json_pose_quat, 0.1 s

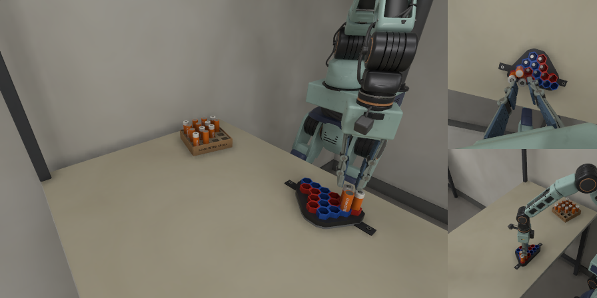R 443 275 102, 1 0 -100, 52 -85 0, 27. Base. Camera 978 472 462, -54 -68 -50, -78 62 0
{"arm": {"position": [0.443, 0.275, 0.102], "rotation": [0.001, 0.963, 0.271, 0.002], "gripper": 0.027}, "base": [0.000, 0.000, 0.000]}

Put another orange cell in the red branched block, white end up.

{"arm": {"rotation": [0.002, 0.962, 0.272, 0.002], "gripper": 0.032}}
